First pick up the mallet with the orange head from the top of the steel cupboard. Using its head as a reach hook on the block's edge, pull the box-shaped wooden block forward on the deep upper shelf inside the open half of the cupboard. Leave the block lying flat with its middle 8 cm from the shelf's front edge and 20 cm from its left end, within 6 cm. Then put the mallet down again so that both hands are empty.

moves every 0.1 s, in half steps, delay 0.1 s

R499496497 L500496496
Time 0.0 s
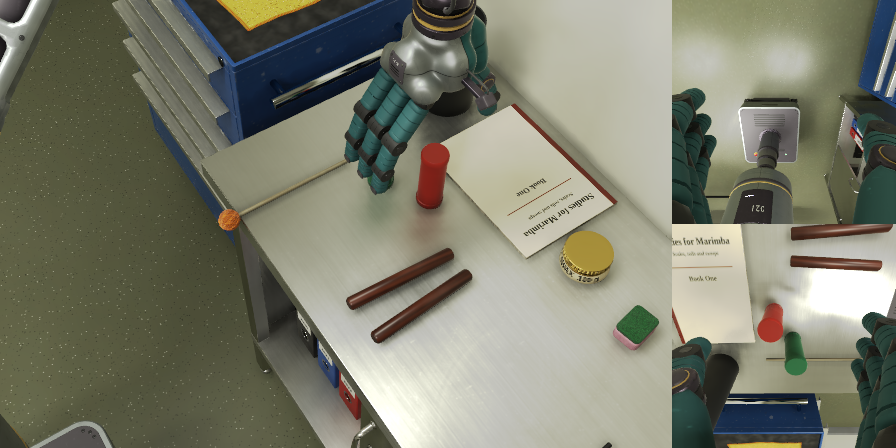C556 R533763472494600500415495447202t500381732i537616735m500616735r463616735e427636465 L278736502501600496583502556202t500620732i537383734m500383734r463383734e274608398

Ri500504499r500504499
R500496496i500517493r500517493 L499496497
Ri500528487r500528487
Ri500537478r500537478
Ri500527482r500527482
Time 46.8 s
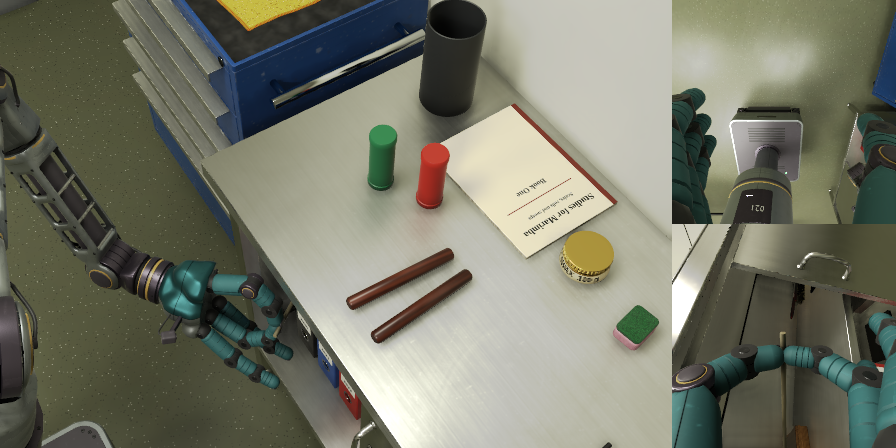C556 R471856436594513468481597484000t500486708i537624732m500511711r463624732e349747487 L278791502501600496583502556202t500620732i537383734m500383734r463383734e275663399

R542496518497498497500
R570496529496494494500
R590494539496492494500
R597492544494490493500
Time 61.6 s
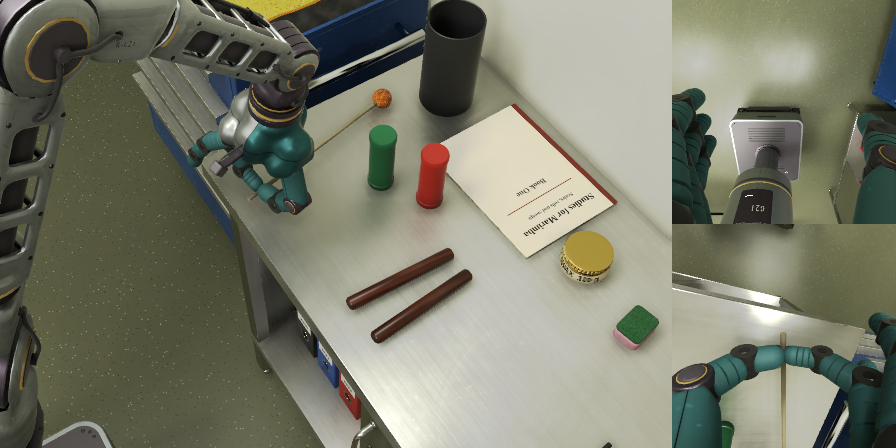C556 R462802472481597512430478568000t500486708i537624732m500511711r463624732e422641405 L278791502501600496583502556202t500620732i537383734m500383734r463383734e275663399

R495530496510500491500
R497524497509500493500
R499516497507498494500
R500508496
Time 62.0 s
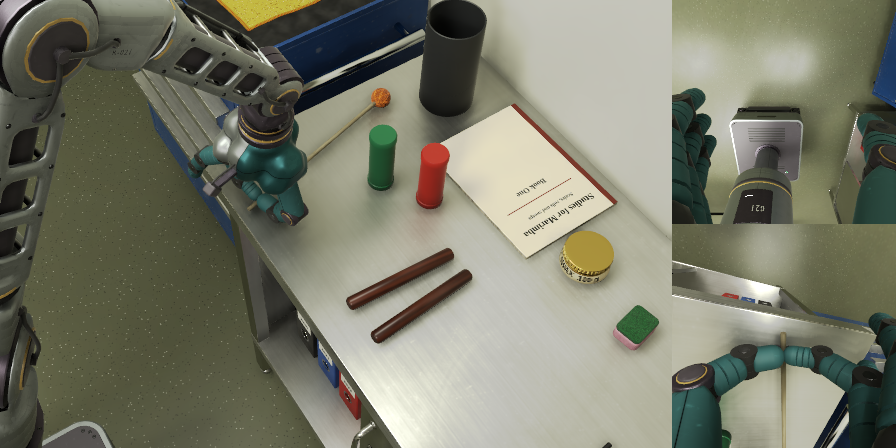C556 R461810473487597518429478566000t500486708i537624732m500511711r463624732e422641404 L278791502501600496583502556202t500620732i537383734m500383734r463383734e275663399

R499500497503500499500
hold
hold
R499496497
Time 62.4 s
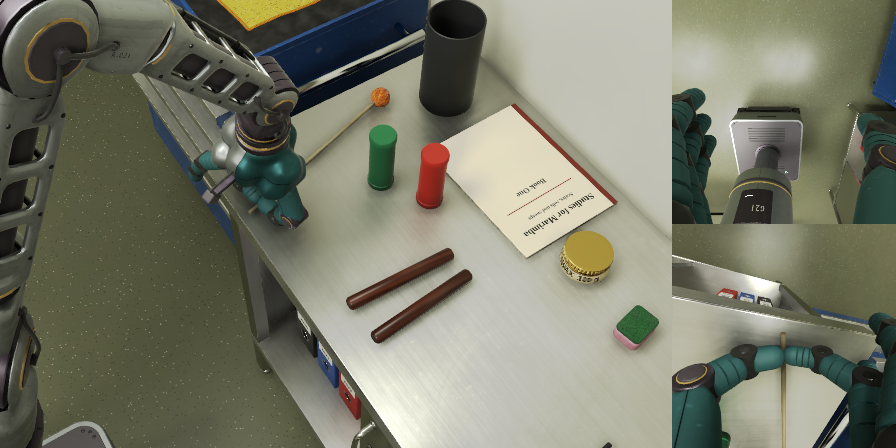C556 R462812473489597521428478565000t500486708i537624732m500511711r463624732e422641404 L278791502501600496583502556202t500620732i537383734m500383734r463383734e275663399

Rt500509495m500483488
Rt500503498m500494496
Rt500499500m500501500
Rt500498500
Rt500498500m500502500
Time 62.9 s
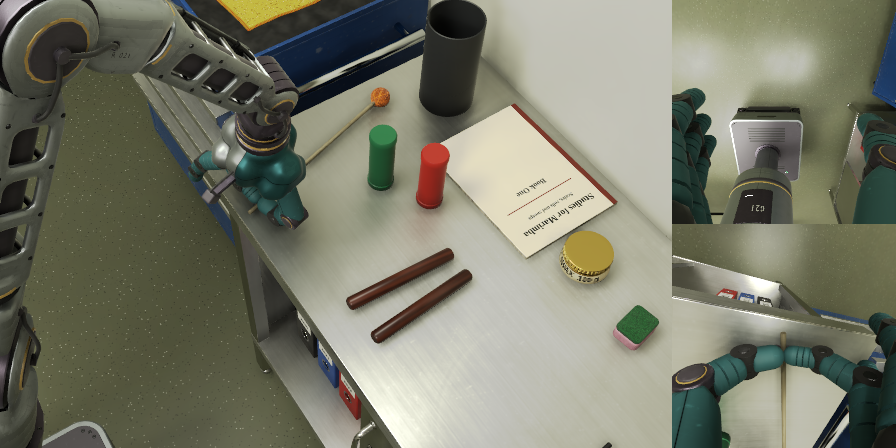C556 R462812473489597521428478566000t500485708i537624732m500511711r463624732e422641404 L278791502501600496583502556202t500620732i537383734m500383734r463383734e275663399

Rt500497500i500503499m500503500r500503499
Rt500492500i500520490m500509500r500519490
Rt500487500i500522488m500513499r500522488
Rt500487501i500526483r500522487
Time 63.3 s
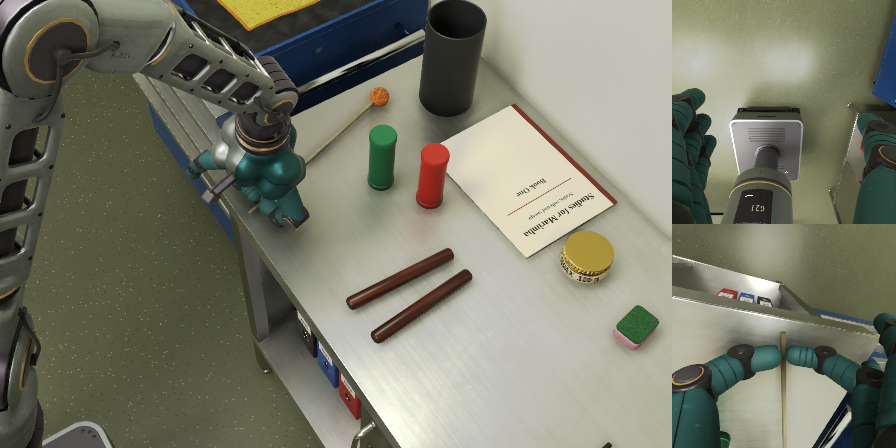C556 R461812473489597521428477565005t500482708i537629730m500515711r463629730e422641404 L278791502501600496583502556202t500620732i537383734m500383734r463383734e275663399

Rt500488502i500521485r500519487
Rt500491501i500516488r500515489
Ri500510492r500512491
Ri500505496r500508493
